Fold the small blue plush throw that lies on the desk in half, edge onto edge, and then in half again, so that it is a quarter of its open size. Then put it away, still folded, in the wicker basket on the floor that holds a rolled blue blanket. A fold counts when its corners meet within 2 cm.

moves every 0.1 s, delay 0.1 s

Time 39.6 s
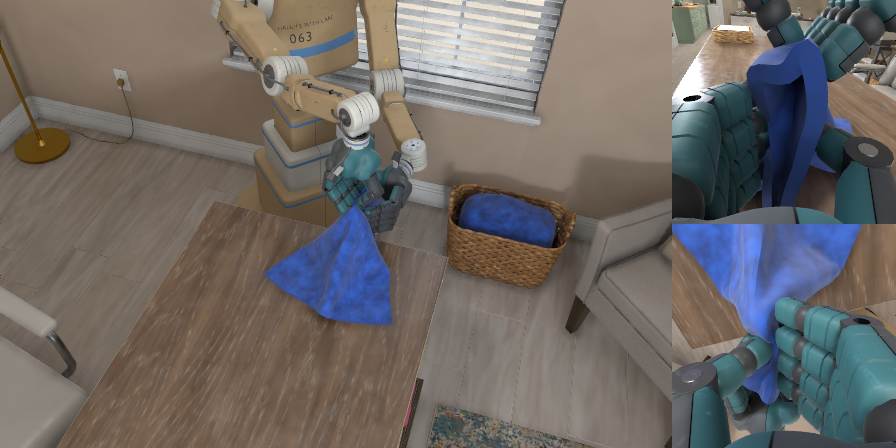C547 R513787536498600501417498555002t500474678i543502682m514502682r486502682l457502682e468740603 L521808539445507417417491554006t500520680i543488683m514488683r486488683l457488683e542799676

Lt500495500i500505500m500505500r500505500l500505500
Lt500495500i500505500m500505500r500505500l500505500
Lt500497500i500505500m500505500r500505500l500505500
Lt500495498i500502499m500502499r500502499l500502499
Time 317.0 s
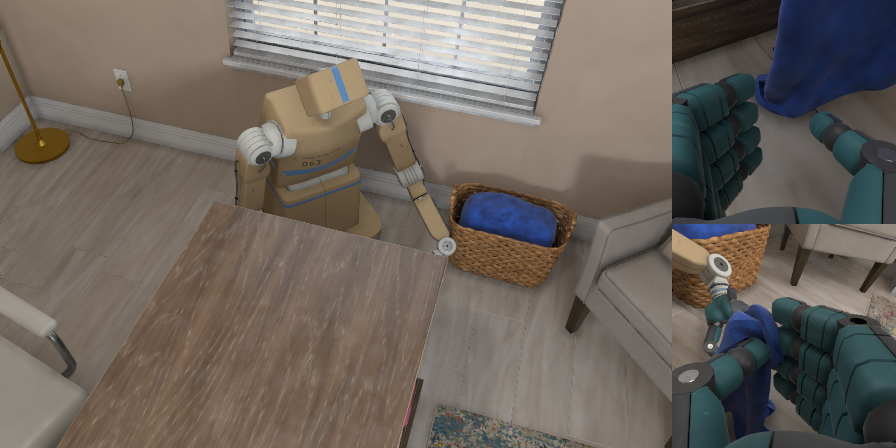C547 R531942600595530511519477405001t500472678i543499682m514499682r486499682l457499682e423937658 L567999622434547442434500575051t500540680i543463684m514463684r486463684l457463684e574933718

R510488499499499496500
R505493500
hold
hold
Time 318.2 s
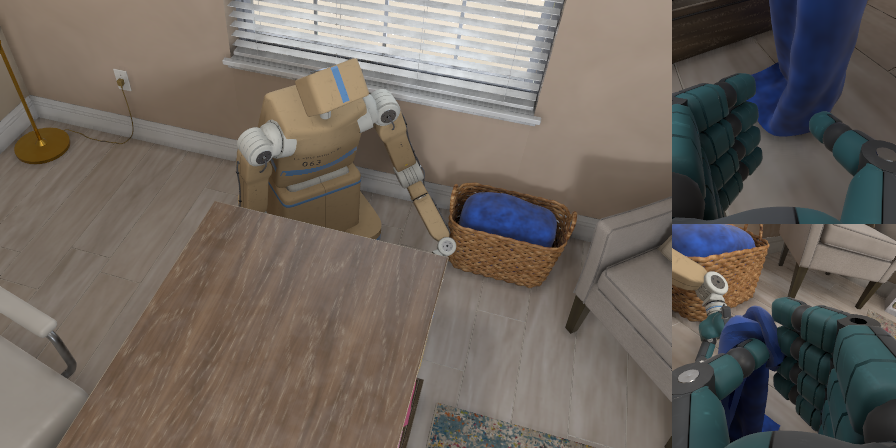C547 R535938600596526513519475405001t500472678i543499682m514499682r486499682l457499682e425938657 L567999622434547442434500575051t500540680i543463684m514463684r486463684l457463684e574933718

hold
hold
hold
hold
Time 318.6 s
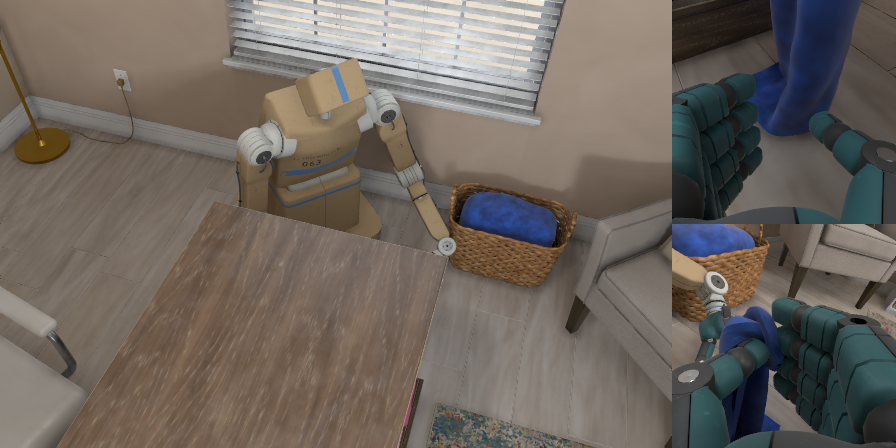C547 R535938600596526513519475405001t500472678i543499682m514499682r486499682l457499682e425938657 L567999622434547442434500575051t500540680i543463684m514463684r486463684l457463684e574933718

hold
hold
hold
L500498501
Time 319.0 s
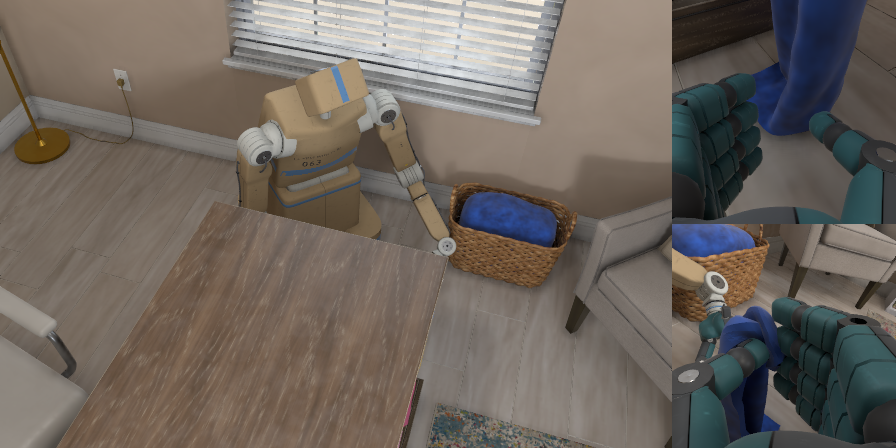C547 R535938600596526513519475405001t500472678i543499682m514499682r486499682l457499682e425938657 L567999622434547442434500575051t500540680i543463684m514463684r486463684l457463684e574933718

hold
hold
hold
hold
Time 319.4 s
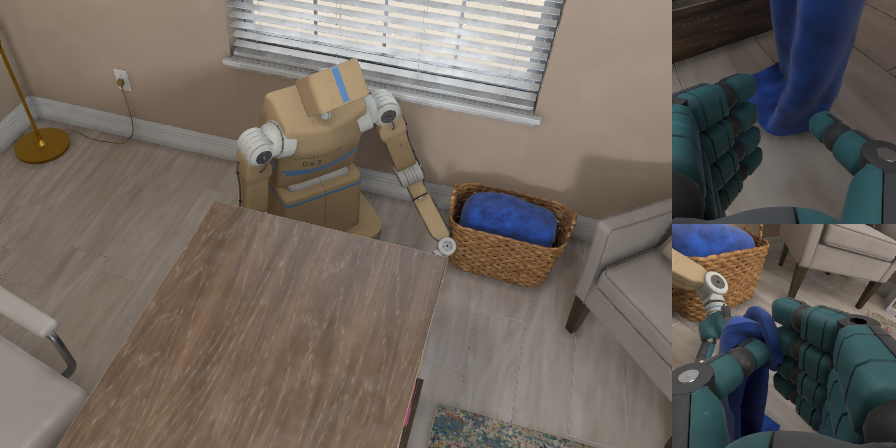C547 R535938600596526513519475405001t500472678i543499682m514499682r486499682l457499682e425938657 L567999623434547442434500575051t500540680i543463684m514463684r486463684l457463684e574933718

hold
hold
hold
hold
hold
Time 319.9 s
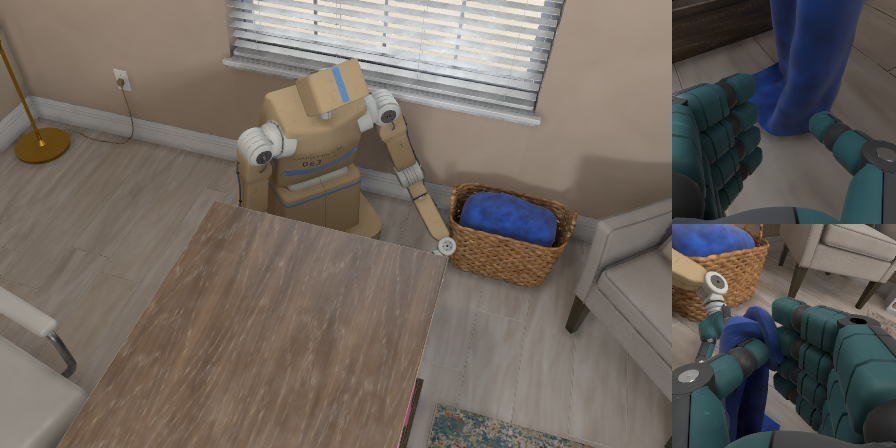C547 R535938600596526513519475405001t500472678i543499682m514499682r486499682l457499682e425938657 L567999623434547442434500575051t500540680i543463684m514463684r486463684l457463684e574933718

hold
hold
hold
hold
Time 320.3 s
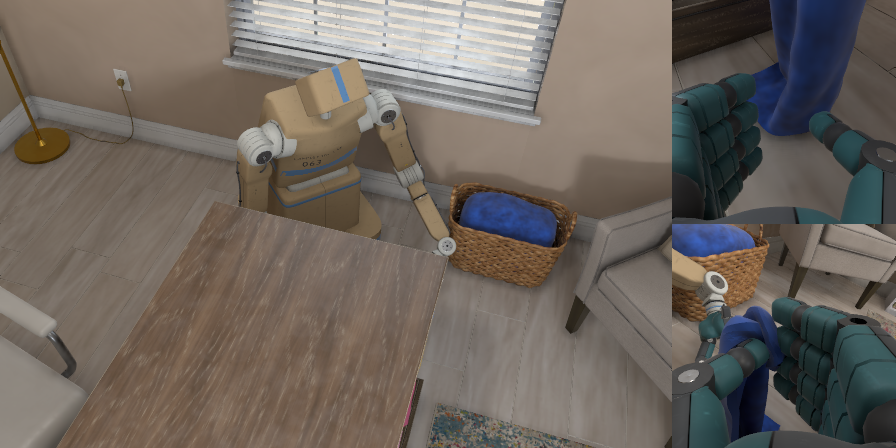C547 R535938600596526513519475405001t500472678i543499682m514499682r486499682l457499682e425938657 L567999623434547442434500575051t500540680i543463684m514463684r486463684l457463684e574933718

hold
hold
hold
hold
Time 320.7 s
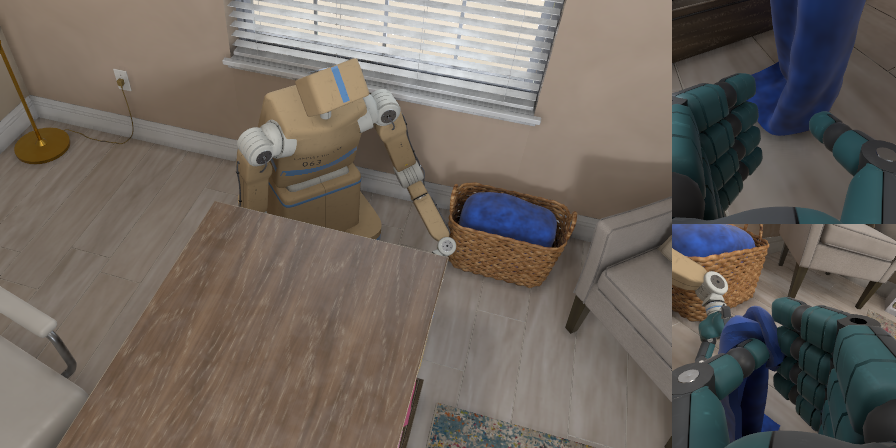C547 R535938600596526513519475405001t500472678i543499682m514499682r486499682l457499682e425938657 L567999623434547442434500575051t500540680i543463684m514463684r486463684l457463684e574933718

hold
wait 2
R499496500 L501496500
R500492500e501495498 L501492499e500495497
R500488500e502490498 L501487499499500499500e500490496
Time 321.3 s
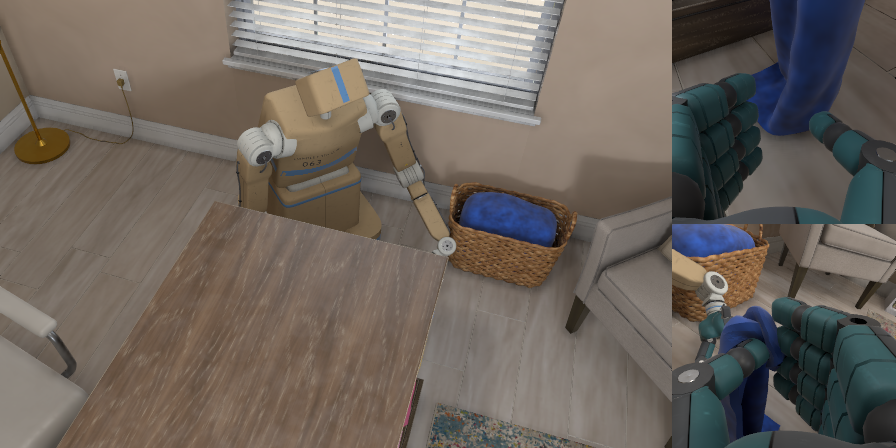C547 R535937599596527512519475405001t500472678i543499682m514499682r486499682l457499682e425937657 L567999623434547442434500575051t500540680i543463684m514463684r486463684l457463684e574932719

R500485501499500499500e502486499 L501484498e499486495
R499483501e502484499 L500482500e499483494
R499479500e502480499 L500478499500500500500e499480494
R500475500e503479497 L500476500e499478495
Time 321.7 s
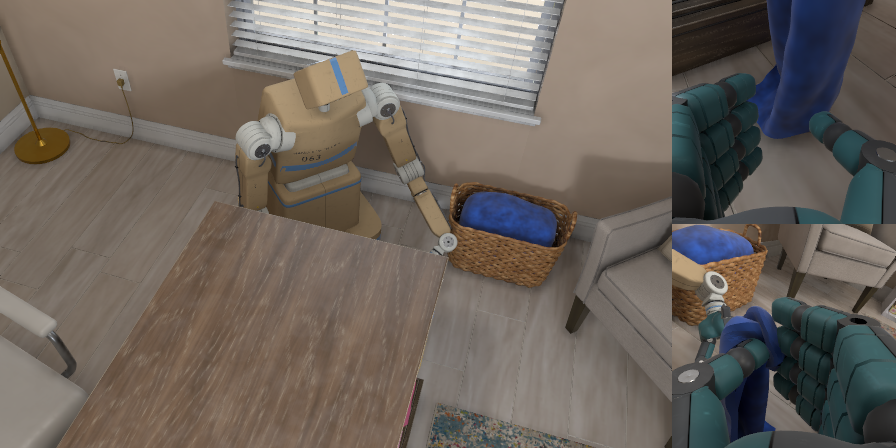C547 R535929599596526512519474405001t500472678i543499682m514499682r486499682l457499682e426930657 L568999622434547441434501575051t500540680i543463684m514463684r486463684l457463684e573925718

R500473500e503479497 L499474500500500500500e498479498
R499474500e502479497 L499475500e499479497
R499476500e502479498 L499476500e499478495
R500478500e503479499 L499477500e499478494
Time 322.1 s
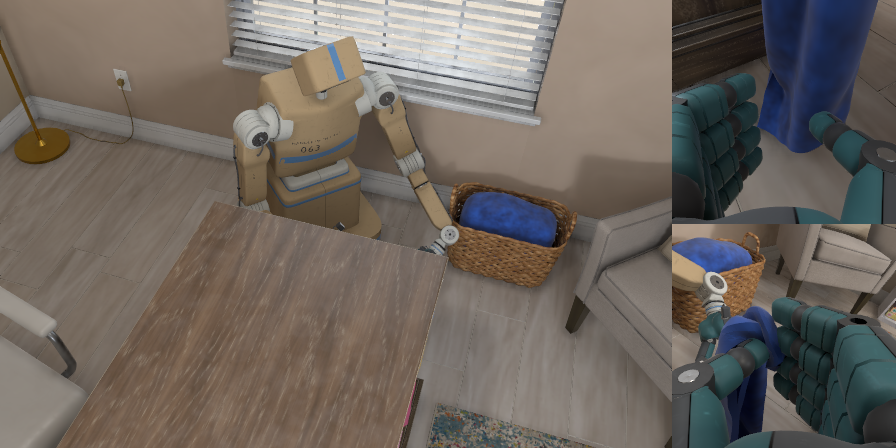C547 R535919599596526512519474405001t500472678i543499682m514499682r486499682l457499682e426921657 L567992622434547441434501575051t500540680i543463684m514463684r486463684l457463684e573915718

R500479501e503479499 L500478500e500478494
R499479501e502479499 L500478500e500478494
R499479500e502479499 L499479500e500478493
R499478500e502479498 L499478501e499478494
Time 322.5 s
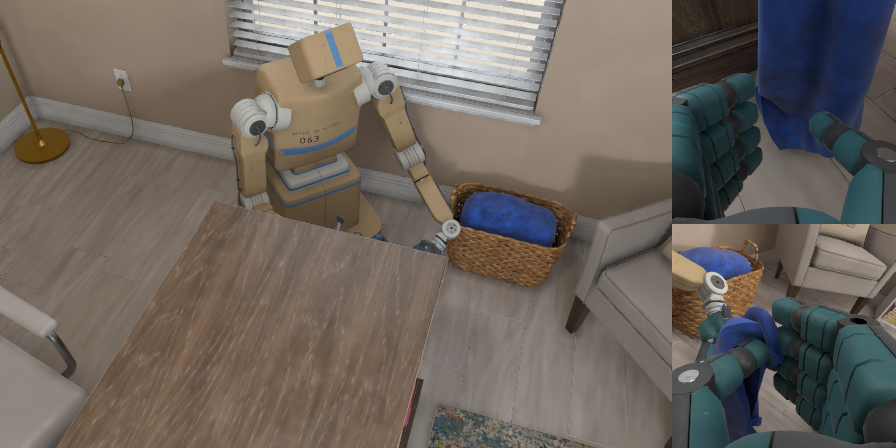C547 R535910599596526512519474405001t500472678i543499682m514499682r486499682l457499682e427912658 L567983622434547441434501575051t500540680i543463684m514463684r486463684l457463684e572906717

R499479500e502479498 L499478500e500477494
R499479501e502478499 L500479500e500477492
R499478501e502478499 L499478500e500477493
R499478500e502478498 L500477501e500477494
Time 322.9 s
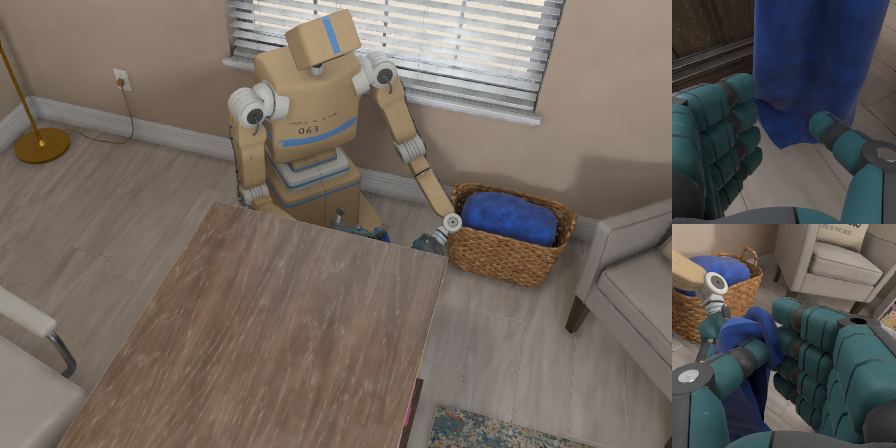C547 R535901599596526512519474405001t500472678i543499682m514499682r486499682l457499682e428902658 L567975621434547441434501575051t500540680i543463684m514463684r486463684l457463684e571896716

R499479500e502478498 L500478501e500476493
R499478501e502478498 L499478501e500476493
R499477501e502478498 L499477500e500476493
R499478500e502478498 L500479501e501476492
